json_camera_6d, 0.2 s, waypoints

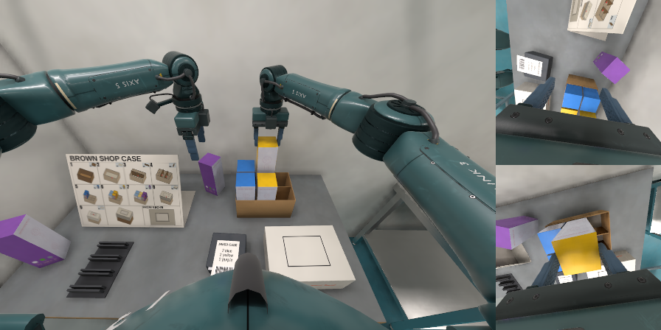R 70 -82 593, 0 74 67, 100 0 1, 69. L -150 -55 502, -1 74 67, 0 -67 74, 83. Base. Head 0 42. Camera 646, 0 -74 -67
{"right": {"position": [0.070, -0.082, 0.593], "rotation": [-0.009, -0.667, 0.745, 1.000, -0.004, 0.008], "gripper": 0.069}, "left": {"position": [-0.150, -0.055, 0.502], "rotation": [-1.000, -0.010, -0.006, 0.002, -0.667, 0.745], "gripper": 0.083}, "base": [0.000, 0.000, 0.000], "head": [0.000, 0.731]}

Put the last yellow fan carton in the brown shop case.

{"right": {"position": [0.070, -0.077, 0.599], "rotation": [-0.009, -0.668, 0.744, 1.000, -0.005, 0.008], "gripper": 0.066}, "left": {"position": [-0.150, -0.055, 0.502], "rotation": [-1.000, -0.010, -0.006, 0.002, -0.667, 0.745], "gripper": 0.083}, "base": [0.000, 0.000, 0.000], "head": [0.002, 0.731]}
